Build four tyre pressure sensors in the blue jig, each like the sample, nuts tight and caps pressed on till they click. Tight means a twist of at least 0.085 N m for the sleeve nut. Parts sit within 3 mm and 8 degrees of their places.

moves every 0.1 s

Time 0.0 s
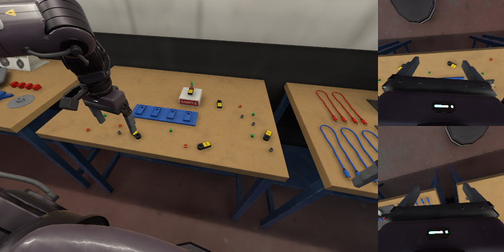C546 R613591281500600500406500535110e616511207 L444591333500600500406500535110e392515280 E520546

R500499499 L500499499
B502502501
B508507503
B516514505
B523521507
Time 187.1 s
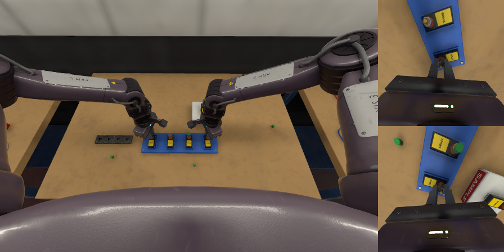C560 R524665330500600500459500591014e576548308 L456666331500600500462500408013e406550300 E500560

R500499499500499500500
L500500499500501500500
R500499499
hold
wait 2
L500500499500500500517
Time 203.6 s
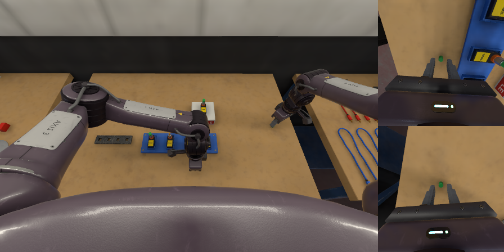C560 R612671350500600500413500451030e611562285 L506671299500600500501500600030e438575306 E500560

R499501498500499500500 L499502498
R499504498 L499505498
R499507498 L498508499
R499509498 L498510499
R499508499500500500470 L499510499500500500470
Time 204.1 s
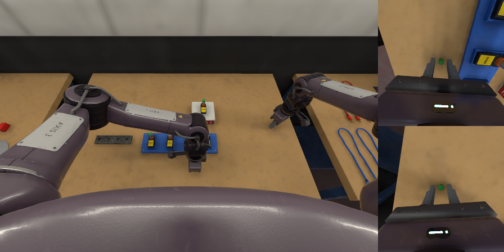C560 R612675350500600500413500450030e610564286 L506675298500600500501500600030e438577305 E500560

R498505499 L500507499
R499503498 L499503499
hold
hold
hold
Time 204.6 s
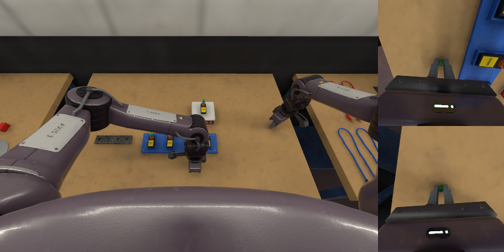C560 R611677350500600500414500450012e609565287 L506677298500600500501500600013e439578305 E500560

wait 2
R499498499
R498496499 L499496499
R497491498 L498491501
R493480497500498499500 L494479505
R488470496500496500500e507482497 L490467509e490474508
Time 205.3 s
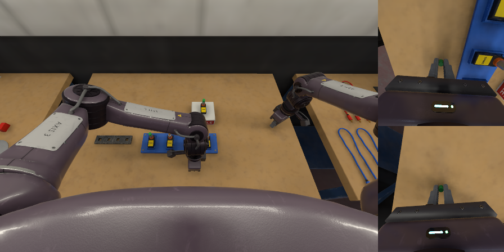C560 R610673349500600500414500449012e610563285 L505672300500600500500500600013e437576306 E500560

R480462495500494500500 L483460515e486461510
R473460492500492500500 L478459523e482454508
R465464491500489500500 L473466529e478460503
R459471489499486500500 L469476533
R454483488499484500500 L468487535
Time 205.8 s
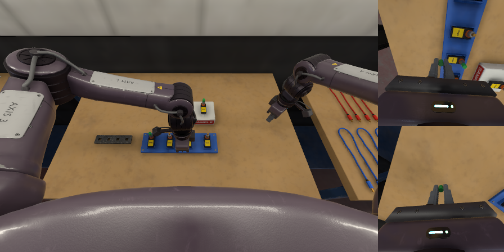C560 R594653346500600500425500434012e615553282 L493653314500600500501500600013e425555308 E500560

R451492489499484500500 L469495535
R451497489500484500500e488497515 L472499530
R451499488500484500500 L477499524
R451499487500484500500 L484499516
R451500487500484501500 L489500510
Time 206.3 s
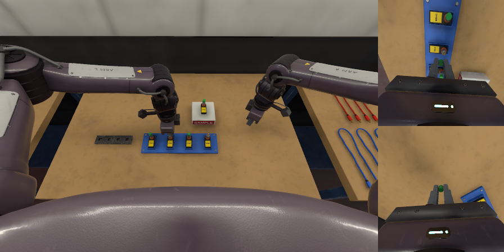C560 R568652340501600500449500414012e610552287 L480652329500600500501500600013e417553305 E500560

R452499488500484501500 L494500505
R451499488500483500500
R451499488500483500500e472501522 L499499499
R452499488500484500500e472499520 L499499499
R454499488500485500500e469501520
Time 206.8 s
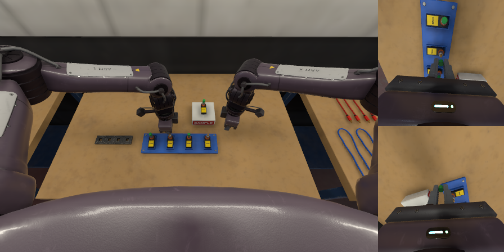C560 R542652334500600500478500402012e598553298 L479653330500600500501500600013e417553305 E500560

R458500489500486500500e472502516
R465499491500489501500
R472499493500491501500
R481499495500493500500
R488499496500496500500
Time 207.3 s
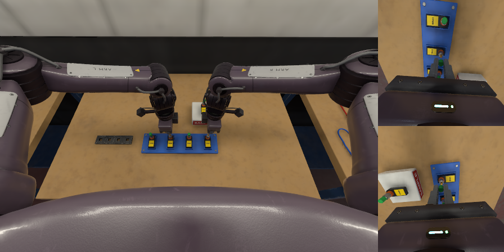C560 R524653330500600500498500400012e587554304 L479653330500600500500500600013e417553305 E500560

R494500498
R498500499501499500500
R500499499
R501499499500500500500
hold
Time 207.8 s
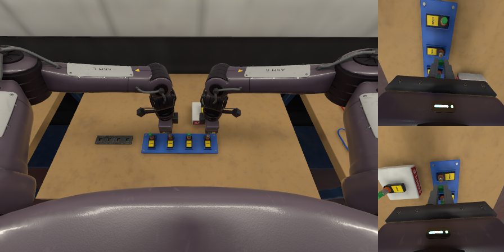C560 R523653330500600500500500400012e585554304 L479653330500600500501500600013e417553305 E500560

R500499499
hold
hold
hold
R501500499
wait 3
R501502499 L499502499
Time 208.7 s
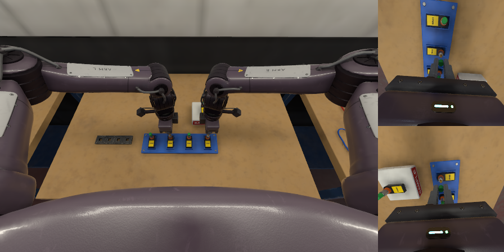C560 R523653330500600500500500400012e585554304 L479653330500600500501500600013e417553305 E500560

R502505499 L499505499
R503508499 L499509499
R502510499 L499511499
R501511498 L499511499
R500511498 L500510499
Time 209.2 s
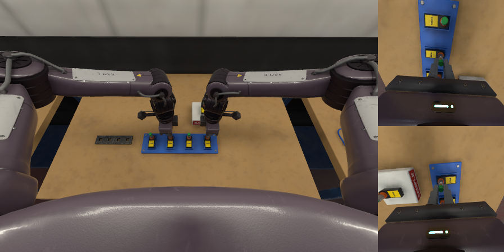C560 R524658330500600500500500400012e585557304 L478659330500600500500500600013e417556305 E500560

R500510499 L500509498
R500509499 L500508498
R500507498 L500507499
R500505499 L500506499
R500504499 L500505499
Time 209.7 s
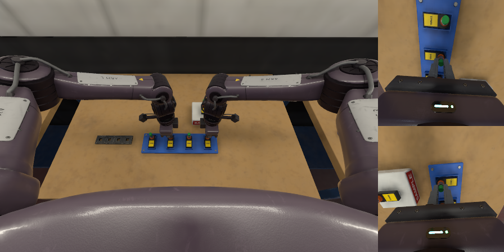C560 R524662330500600500500500400012e584560305 L479662331500600500501500600013e418558306 E500560

R500505499 L500506499
R500506499 L500506499
L500507499
hold
L500506499
R500503499 L500504499
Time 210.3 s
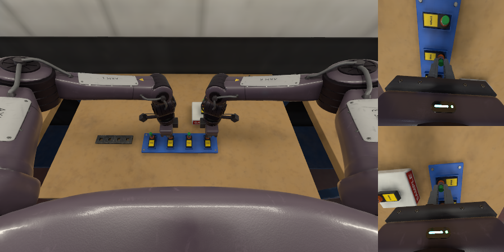C560 R524663331500600500500500400012e584560306 L478662332500600500500500600013e419559307 E500560

R500501499 L500501499
R500498499 L500499499
R500496498 L500496499
R500495498
hold
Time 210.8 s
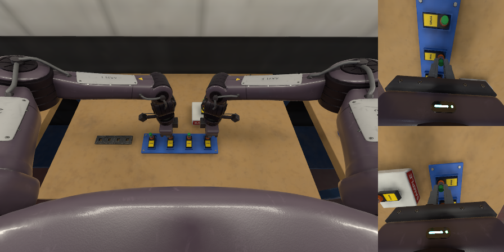C560 R524661330500600500500500400012e585559304 L478662330500600499501501600013e418558305 E500560

hold
hold
hold
R500501499 L500500499
R500503499 L500501499
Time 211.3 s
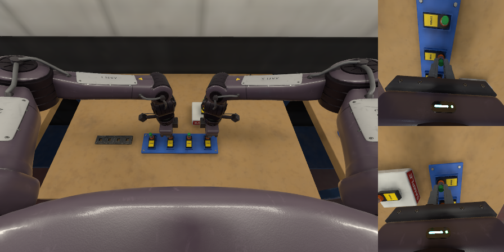C560 R524662330500600500500500400012e585559304 L478662330500600500501500600013e418558305 E500560

R500503498 L500502499
R500502498500500500516 L500501499500500500515
hold
R500500499
hold
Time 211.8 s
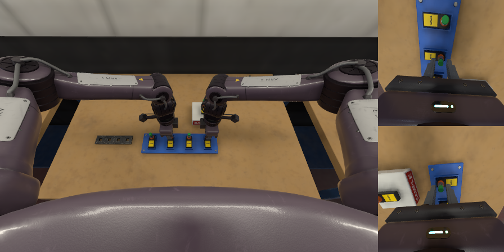C560 R524662330500600500500500400028e584560304 L479662330500600500501500600028e418558305 E500560

hold
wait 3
R500499498
R500496498 L500497498
R502490498 L499492498
R506478496 L495481497
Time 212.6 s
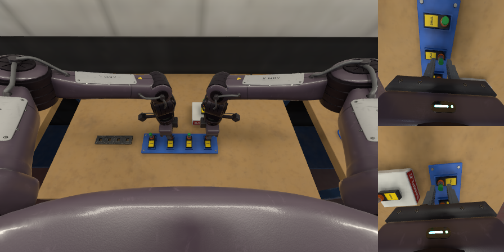C560 R524659329500600500500500400028e585559304 L478660330500600500500500600028e418558305 E500560

R510468493 L491471494
R517464489 L485466489
R525467484e526476488 L479467485
R531478481 L472476482
R534489479e529484480 L465486479
